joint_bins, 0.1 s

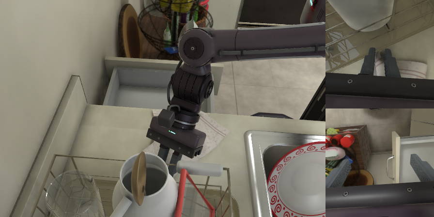R joints 146 11 -102 97 -84 55 173, 375 9 1113, 0 0 -100, 0 100 0, 110. L joints -46 131 30 86 -73 -12 -4, 557 546 938, 23 61 -76, 87 -47 -12, 16. Torso joints 621. Camera 536 825 1490, 5 -65 -76, -100 -9 1

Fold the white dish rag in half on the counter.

128 128 128 128 128 128 128 255 132 128 128 132 125 128 129 37 128
